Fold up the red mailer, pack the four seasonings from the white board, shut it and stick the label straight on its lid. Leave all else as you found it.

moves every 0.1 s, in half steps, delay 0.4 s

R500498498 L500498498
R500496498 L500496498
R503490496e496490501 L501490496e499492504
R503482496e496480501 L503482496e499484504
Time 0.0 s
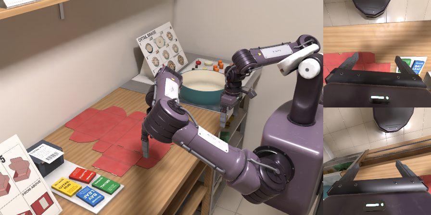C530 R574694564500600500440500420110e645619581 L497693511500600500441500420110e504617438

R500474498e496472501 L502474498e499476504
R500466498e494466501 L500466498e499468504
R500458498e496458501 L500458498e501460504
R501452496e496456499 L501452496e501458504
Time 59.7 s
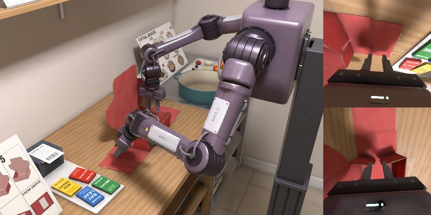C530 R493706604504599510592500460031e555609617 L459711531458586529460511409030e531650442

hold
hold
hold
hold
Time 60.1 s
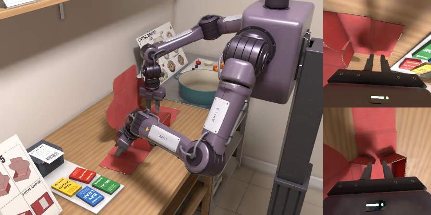C530 R493706604504599510592500460031e555609617 L459711531458586528460511409006e531650442

hold
R506512499 L499500496500500502540
R506516499 L496502489498500502540
R508520499 L494506485498500502540
R508524499 L492506486498500502540e491494494
L494506487498500502540e490494496
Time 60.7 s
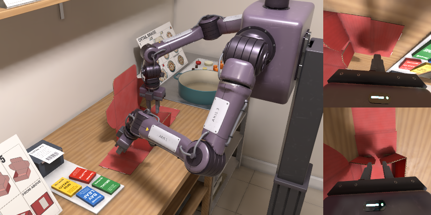C530 R493706604504599510592500460031e555609617 L459711531458586528460511409000e531650442

R508522499 L492504486498500502534e494496497
L494504489498500500500e496498499
L497506493498500500500
L500520500
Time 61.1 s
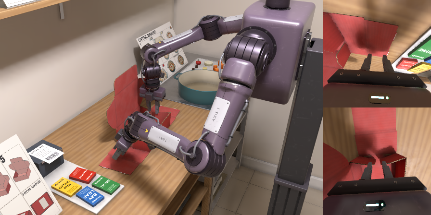C530 R493707604504599510592501460030e555609617 L458712527457586527460509409039e530649441

L502534502
L499532504
L502526502
L502520502
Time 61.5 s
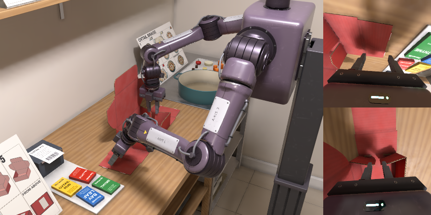C530 R493707604504599510592501460030e555609617 L457714525457586526460507409066e530648439

L502514502
L503508507
L506506511
L509506518500500500500
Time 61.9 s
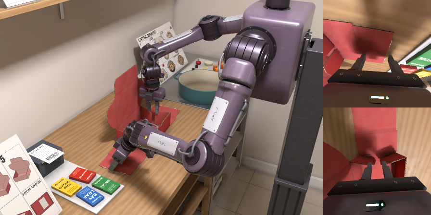C530 R493707604504599510592501460030e555609617 L457722525457586526460507409066e530649441

L512506522
hold
L506502511
L507496509507502497500
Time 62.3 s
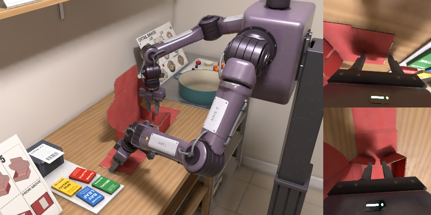C530 R493707604503599510592501460030e555609617 L457722525456586525461506408067e529649441

L505488509511502494500
L505480509520502491500
L505474509528500489500
L505470507531500485500
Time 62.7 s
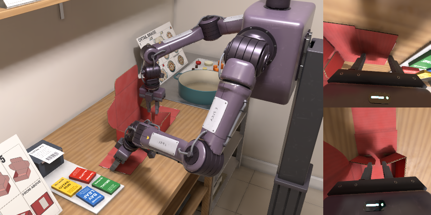C530 R493707604504599510592501460030e555609617 L457722527456586524461506408068e529649442

L507468509533502485500
L508466514531502487500
L511466518522500490500
L512468524
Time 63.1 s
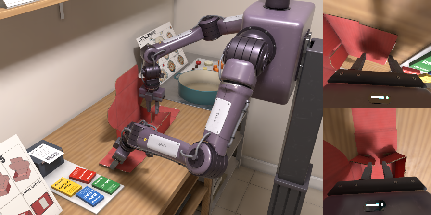C530 R493707604504599510592501460030e555609617 L457717527463584540462526411067e533649439

L512472526498502502500
L512478524487502506500
L514484525478500508500
L514488527476500512500
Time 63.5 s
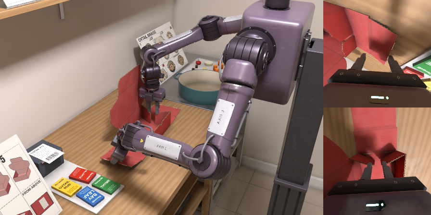C530 R493708604504599510592500460031e555610617 L459711529468579553464542417066e534649438

L515490529476500512470
L515494529478500510500
L515498531483500507500
L512508524
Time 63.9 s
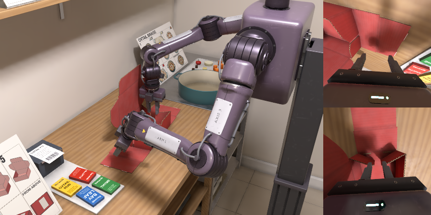C530 R493708604504599510592500460031e555610617 L461707536464583542461528412066e532650442

L509516518500500500500
L511526520504500499500
L511528520504500499494
L491514480495500503500e490492488
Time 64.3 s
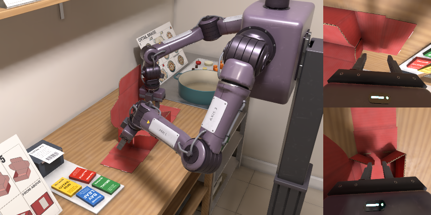C530 R493708604504599510592500460031e555610617 L464706541459586532460515409055e529651447

L472498438489500506500e487482467
L478494450
L495498483498500502500
hold
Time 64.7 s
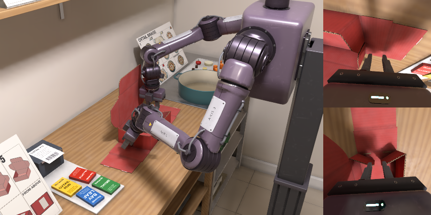C530 R493708604504599510592500460031e555610617 L464712542459586531460514409030e528651447

L503498505498500500470
hold
hold
L502500500
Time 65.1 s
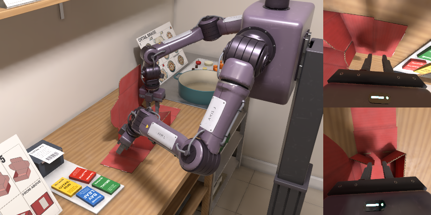C530 R493708604504599510592501460031e555610617 L461711535458586529460511409030e528649443

hold
hold
hold
hold
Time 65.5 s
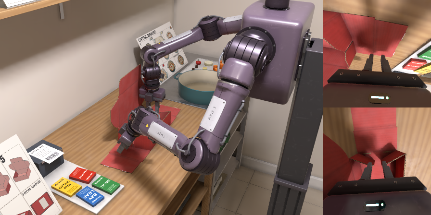C530 R493708604504599510592501460031e555610617 L461711535458586528460510409015e528649444

R513512508 L490502474495500503500
R516508515 L479506446491500505500
R517506519 L476506435491498505500
R517508519 L478508437491498505500
R519510521 L482522448489500504500
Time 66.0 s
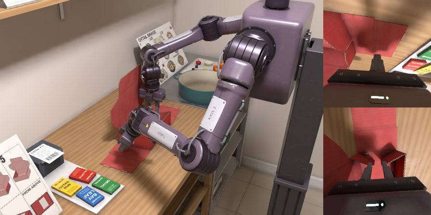C530 R493708604504599510592501460031e555610617 L461711535458586528460510409000e528649444

R519512521 L486534463489500504500
R517516519 L493526481493500503500
R517518517
R517520517
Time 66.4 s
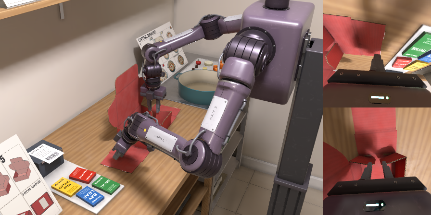C530 R494706607504599510592500460030e557609620 L456714520455587521461502408000e527645436

R518520515
R515518509
hold
hold
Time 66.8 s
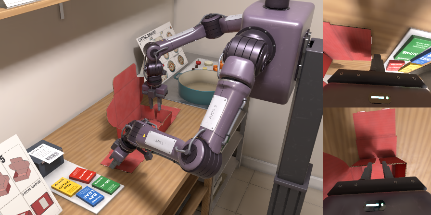C530 R496706611504599510592500460030e559609621 L454718516453587518460498408000e527644435

hold
L504488513513500494500
L506478523524500490540e506502499
R509516497 L505484517517500493540
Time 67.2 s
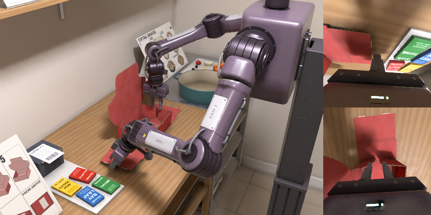C530 R497707614504599510592501460030e560609623 L454718517453587518460498408000e527644435

L503494507505500497540
L502498502500500500540
L500498502500500500540
L502498500500500500540
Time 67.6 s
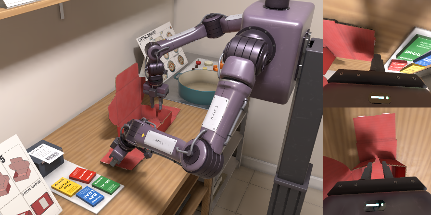C530 R497707614504599510592501460030e560608623 L455716519457586526461508408000e528644435

L502498500500500500538
hold
hold
hold
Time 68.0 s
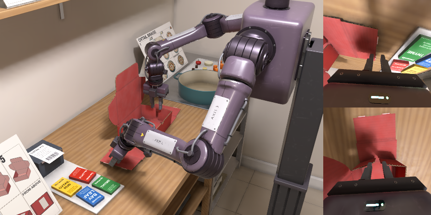C530 R497707614504599510592501460030e560608622 L455715520458586528461511409035e528644435

L503498507502500500500
L508498524513500496500
L514502539522500490500
L513510533520500489500
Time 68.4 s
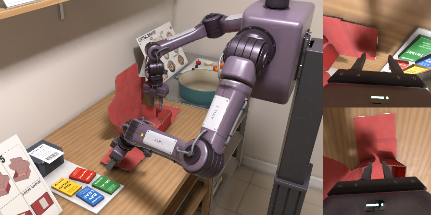C530 R497707614504599510592501460030e560608622 L455715519458586528461511409066e528644435

L507518521513500494500
L508520514507500497500
L508516514
L509508518
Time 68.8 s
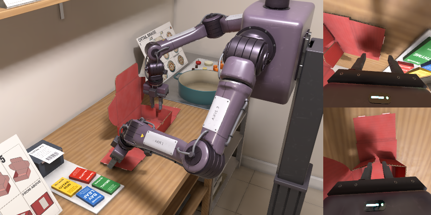C530 R497707614504599510592501460030e560608622 L457716525462585538462523410066e530646437

L511500520502500500500
L508490515504500499500
L509478516507502497500
L511470518
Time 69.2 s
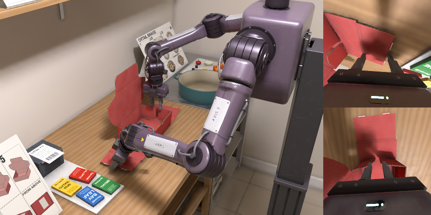C530 R497707614504599510592501460030e560608622 L458719528464584541462527412066e530648439

L512470522
L516470527
L517470531500502500500
L519474534498502502500
